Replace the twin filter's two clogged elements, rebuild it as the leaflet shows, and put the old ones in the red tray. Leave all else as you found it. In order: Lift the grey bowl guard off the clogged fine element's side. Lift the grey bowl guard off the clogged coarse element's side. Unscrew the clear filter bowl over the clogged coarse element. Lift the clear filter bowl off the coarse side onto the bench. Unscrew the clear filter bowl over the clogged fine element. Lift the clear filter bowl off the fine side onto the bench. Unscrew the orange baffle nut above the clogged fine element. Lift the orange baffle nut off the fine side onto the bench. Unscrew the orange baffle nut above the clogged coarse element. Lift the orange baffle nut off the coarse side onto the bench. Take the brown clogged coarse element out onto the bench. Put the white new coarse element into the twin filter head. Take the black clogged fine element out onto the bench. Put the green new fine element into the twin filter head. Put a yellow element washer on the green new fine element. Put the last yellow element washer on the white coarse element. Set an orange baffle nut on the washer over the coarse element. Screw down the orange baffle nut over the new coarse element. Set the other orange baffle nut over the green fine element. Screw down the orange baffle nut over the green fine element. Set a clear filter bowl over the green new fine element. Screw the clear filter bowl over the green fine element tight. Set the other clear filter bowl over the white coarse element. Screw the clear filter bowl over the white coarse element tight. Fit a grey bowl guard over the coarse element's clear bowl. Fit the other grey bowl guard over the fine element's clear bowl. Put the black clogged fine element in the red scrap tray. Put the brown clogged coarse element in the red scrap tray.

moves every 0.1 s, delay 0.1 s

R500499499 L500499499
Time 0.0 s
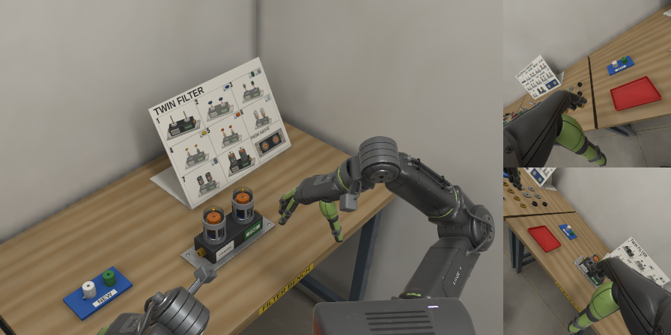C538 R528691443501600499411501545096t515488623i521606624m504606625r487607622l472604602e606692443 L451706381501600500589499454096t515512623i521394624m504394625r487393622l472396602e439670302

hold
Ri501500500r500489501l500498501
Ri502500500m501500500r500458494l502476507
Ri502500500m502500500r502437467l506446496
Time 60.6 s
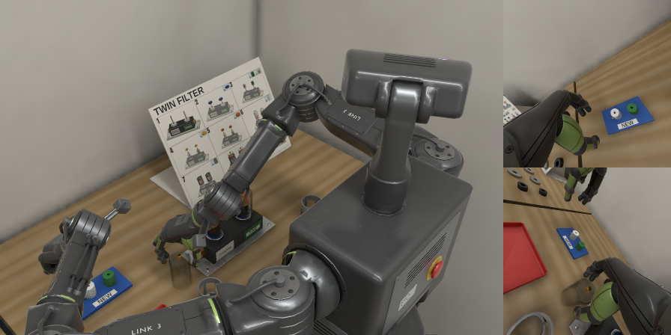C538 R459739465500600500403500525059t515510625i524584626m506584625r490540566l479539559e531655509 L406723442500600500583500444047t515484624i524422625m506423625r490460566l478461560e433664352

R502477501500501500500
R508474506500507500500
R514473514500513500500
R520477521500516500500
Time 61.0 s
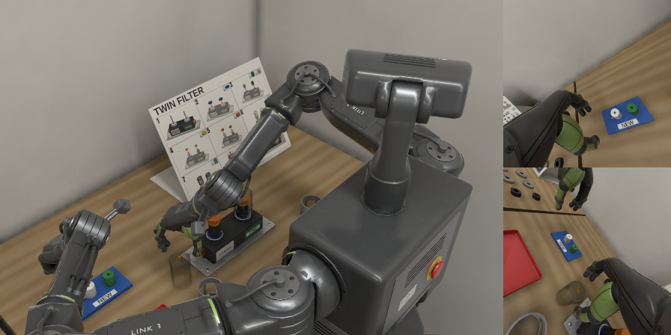C538 R462727469500600500407500537059t515510625i524584626m506584625r490540566l479539559e534648510 L406723442500600500583500444047t515484624i524422625m506423625r490460566l478461560e433664352

R524483527500518500500
R526486529500518500500
R526487529500518500500
R526486529500518500500
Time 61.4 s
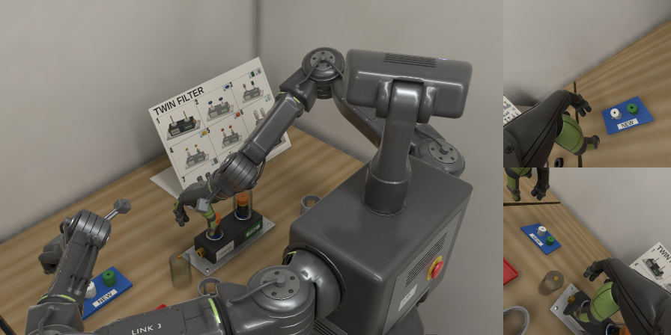C538 R473722482500600500421500561059t515510625i524584626m506584625r490540566l479539559e543643516 L406723442500600500583500444047t515484624i524422625m506423625r490460566l478461560e433664352

R526487529500518500500
R526487529500518500500
R527488529500518499500
R527489529500518499500
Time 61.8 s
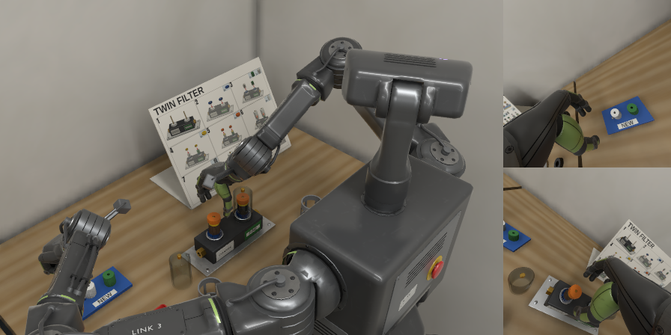C538 R483716494500600500440500580059t515510625i524584626m506584625r490540566l479539559e553640521 L406723442500600500583500444047t515484624i524422625m506423625r490460566l478461560e433664352

R527492530500518499500
R526498530500517500500
R525506528500517500500
R519518520500517499500
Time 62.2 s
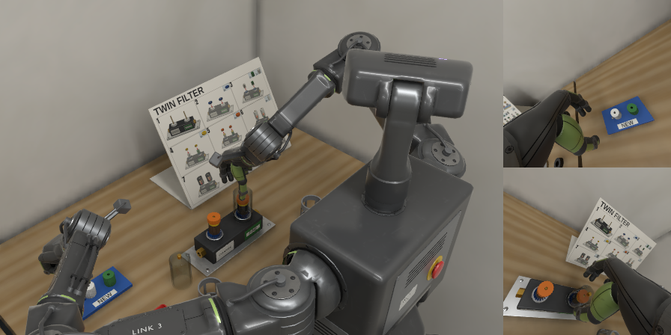C538 R493716505499600499459500591059t515510625i524584626m506584625r490540566l479539559e563640524 L406723442500600500583500444047t515484624i524422625m506423625r490460566l478461560e433664352

R510526510501515499500
R504524504501510500500
R502517501500507500500
R501508500500522500500
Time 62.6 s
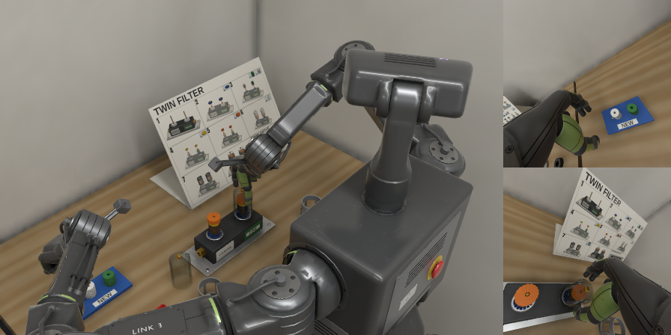C538 R495727508500600500479500598059t515510625i524584626m506584625r490540566l479539559e559646525 L406723442500600500583499444047t515484624i524422625m506423625r490460566l478461560e433664352

R501502499500541500500
R501499499500551500500e467510486
R501499499500554500500e468502483
R501499499500554499500e470496481
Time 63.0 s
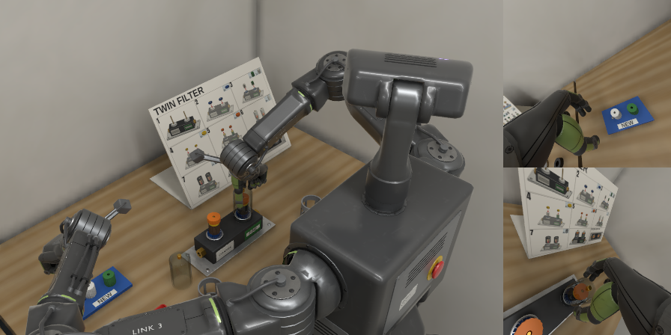C538 R495727508500600500551500586059t515510625i524584626m506584625r490540566l479539559e546649519 L406723442500600500583500444047t515484624i524422625m506423625r490460566l478461560e433664352

R500498500500553500500e476498484
R501498500500553500500
R502499500499553500500
R502500500499552500500
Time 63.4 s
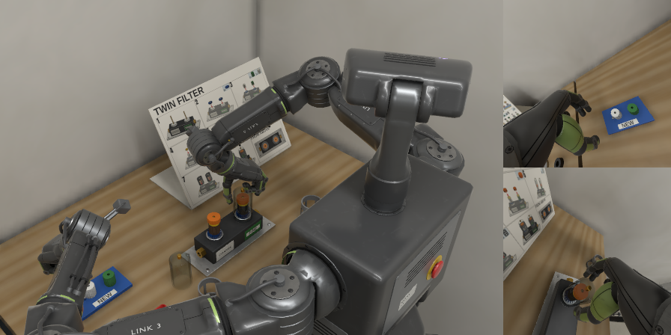C538 R495727508500600500597500524059t515510625i524584626m506584625r490540566l479539559e539652515 L406723442500600500583500444047t515484624i524422625m506423625r490460566l478461560e433664352

R502499501500553500500
R501499500500553500500
R501499500500552500500e510507507
R502500501500552500500
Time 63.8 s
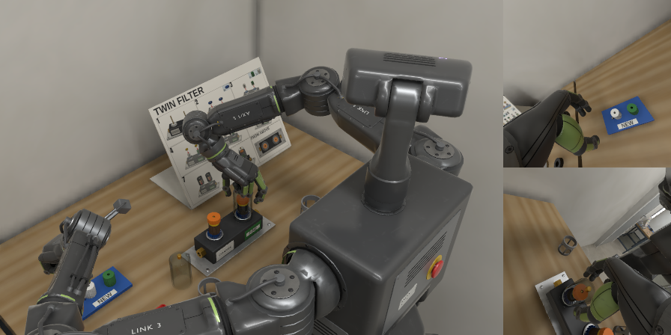C538 R495727508501600500586500448059t515510625i524584626m506584625r490540566l479539559e541657517 L406723442500600500583500444047t515484624i524422625m506423625r490460566l478461560e433664351

R502499501500552501500
R502499501500553501500
R502499500500553501500
R502499500500553501500
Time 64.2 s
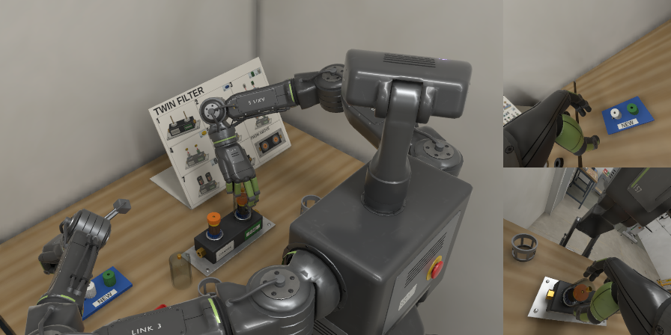C538 R495727508500600500533500405059t515510625i524584626m506584625r490540566l479539559e555658524 L406723442500600500583500444047t515484624i524422625m506423625r490460566l478461560e433664351

R501498500500553501500
R501498500500553501500
R502499499500549501500
R502499499499530501500
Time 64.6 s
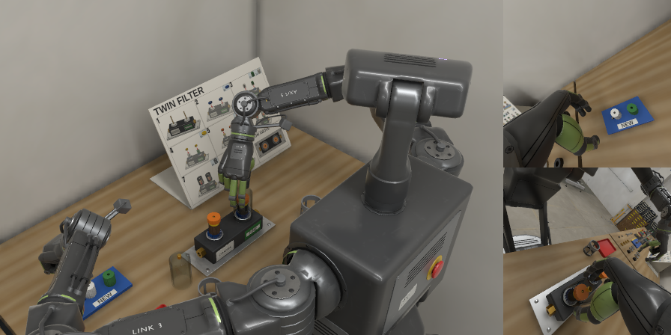C538 R495727508501600500458501409059t515510625i524584626m506584625r490540566l479539559e574656530 L407723442500600500583500444047t515484624i524422625m506423625r490460566l478461560e433664351

R501499499499511501500
hold
hold
hold
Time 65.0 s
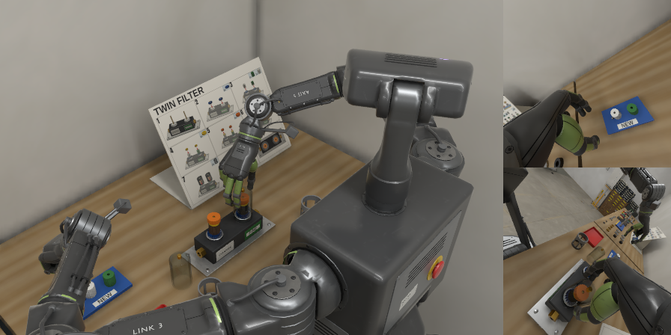C538 R495727508500600499449500414059t515510625i524584626m506584625r490540566l479539559e576656530 L406723442500600500583499444047t515484624i524422625m506423625r490460566l478461560e433664352

hold
Rt500510500i500489500m500489500
Rt501505500i499498500m500497500
Rt500503500i500497500m500497500
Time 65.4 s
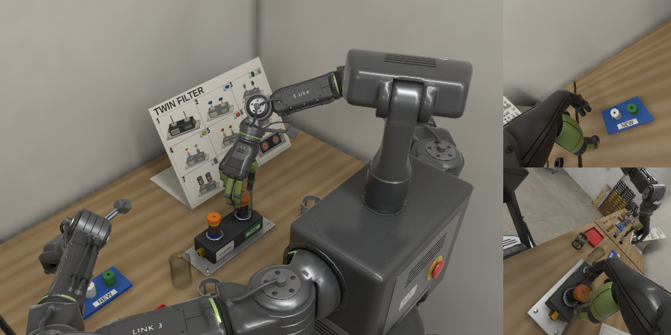C538 R495727508500600499449500414049t515515625i524579626m506579626r490540566l479539559e576656530 L407723442500600500583500444047t515484624i524422625m506423625r490460566l478461560e433664351

Rt500502499i500498499m500498499
Rt501511498i500492499m500493498r500501498l500501499
Rt501518497i499489499m500490498r500500497l501500497
Rt501521496i499490499m500490498r500500497l501500497
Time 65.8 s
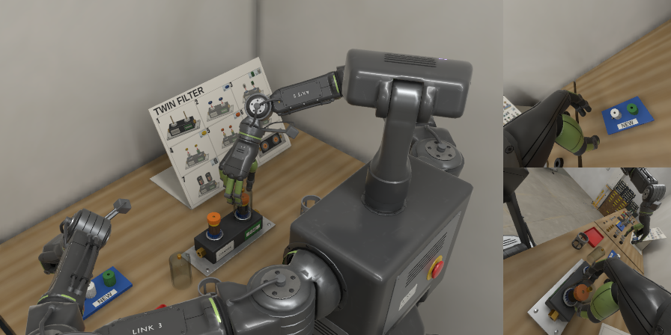C538 R495727508500600499449500414043t515517624i524575625m506576625r490540564l479539558e576656530 L406723442500600500583500444047t515484624i524422625m506423625r490460566l478461560e433664351

Rt501521496i499489498m500490498r500500497l501500497
R501499499501488500500t502522496i499489498m500490498r500500497
R502499499501466500500r500500497l500500498
R502499499501449500500t500521495r500500497l500500498
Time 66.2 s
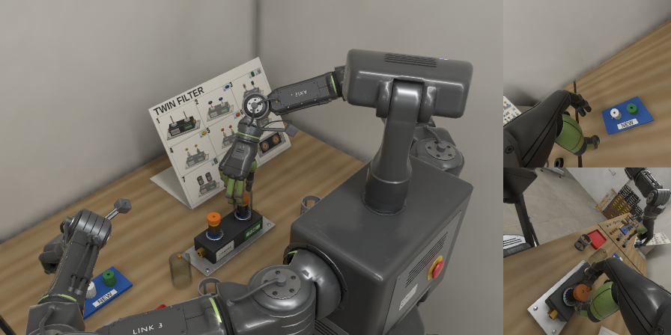C538 R495727508500600500469500405041t519518624i524575625m505575625r490540561l479539555e571657529 L407723442500600500583500444047t515484624i524422625m506423625r490460566l478461560e433664351

R502499499500443500500t495519495l500501498
R502499499500443500500t490517497i499491499m501492498r500501497l500501498
R502499499500443500500t488515497m501493498
R501499499501443500500t492515497i499493499m501493498r500501498l500501499
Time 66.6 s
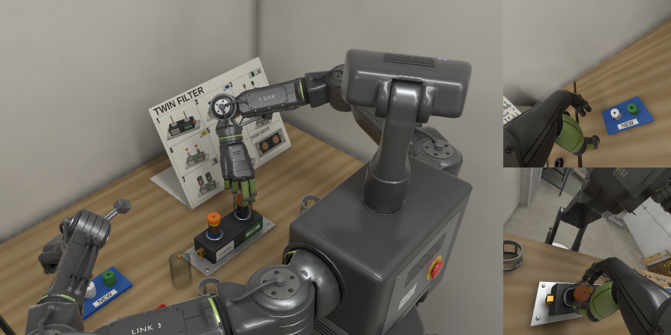C538 R496727508499600499549500413041t517517624i524573625m506575625r490541558l478540552e552660523 L406723442500600500583500444047t515484624i524422625m506423625r490460566l478461560e433664351

R501499498501443500500t495514497i500496499m501494498r500501499l500501499
R500499497501442500500t497512498i500497500m500495499e469484480
R500499497501443500500t497512498i500498500r500501499l500501499
R501499497501444500500r500501499
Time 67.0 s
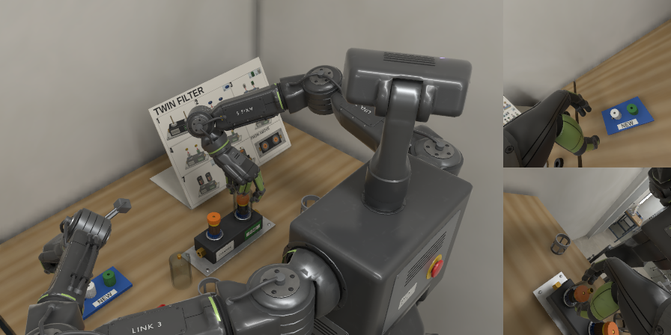C538 R495727509500600500597500478042t516517624i525573626m506575625r490542557l478542551e541655516 L406723442500600500583500444047t515484624i524422625m506423625r490460566l478461560e433664351

R502499497501443500500t496512498i499497499r499501499e492484492
R502499498500443500500t495512498
R502499498500443500500
R503499498500443500500t495514498r500501500
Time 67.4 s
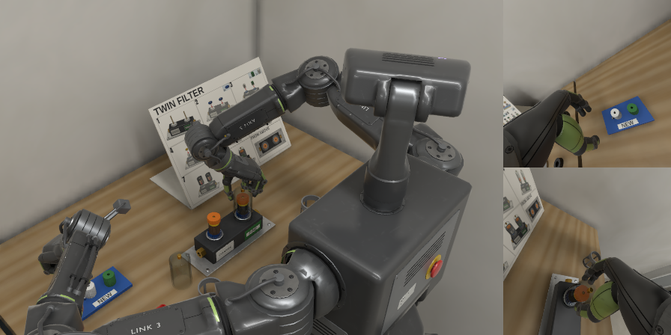C538 R495727509500600500582500557042t516517624i524573625m506575625r489542556l478542551e540648515 L406723442500600500583499444047t515484624i524422625m506423625r490460566l478461560e433664351

R503499498500443500500t495515497i499495499m500494498
R504499498500443500500m500493498
R504499499500444501500
R504499499500444501500t495514497
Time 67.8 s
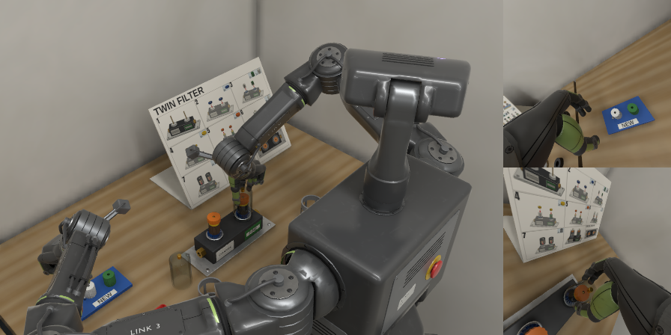C538 R494727508500600500503500600042t516518624i524574625m506575625r490543556l478542551e549642519 L406723442500600500583499444047t515484624i524422625m506423625r490460566l478461560e433664351

R504499499500443501500
R504499500500443500500
R504499500500443500500e555507519
R504499500500444500500e556516517
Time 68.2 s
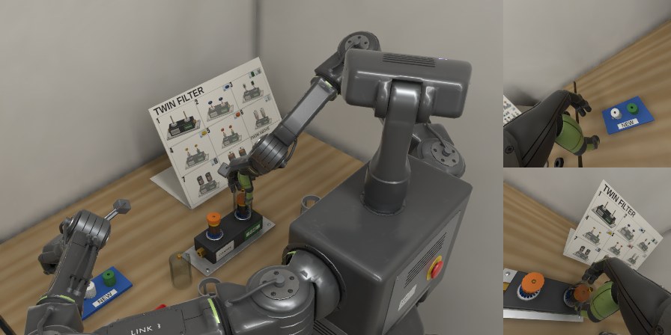C538 R495727508501600500436501577042t516518624i524574625m506575625r490543556l478542551e568641526 L406723442500600500583500444047t515484624i524422625m506423625r490460566l478461560e433664351

R504499501500445501500e549507510
R503499501499455501500e530494502
R502499502499477501500
R502499502499494501500t496515497i499493499m500491498
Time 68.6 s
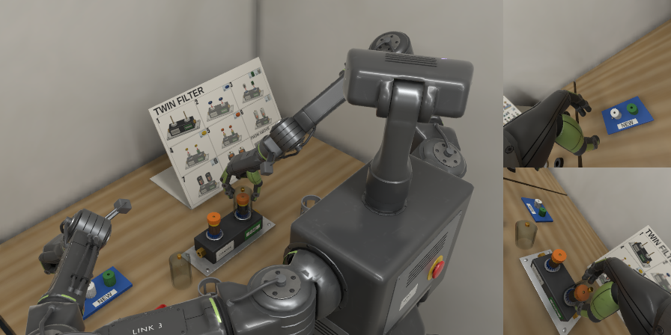C538 R495727508501600500403501526042t516518624i524574625m506576625r490543556l478542551e581641528 L407723442500600500583500444047t515484624i524422625m506423625r490460566l478461560e433664352

hold
R502499502500500501500
hold
hold
